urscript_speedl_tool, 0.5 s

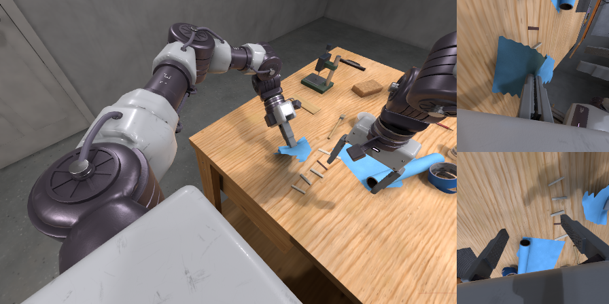R 305 428 266, 0 100 0, -67 0 74, 104. L 202 498 396, 38 56 -73, 15 -82 -55, 2. Camera 555, 0 79 61, 100 0 0

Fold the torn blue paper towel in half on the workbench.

speedl(in_tool([0.000, 0.000, 0.000, 0.00, 0.00, 0.00]), a=5) # right
rq_move(0) # right
speedl(in_tool([0.012, 0.042, 0.022, -0.63, 0.20, -0.24]), a=5) # left
rq_move(255) # left
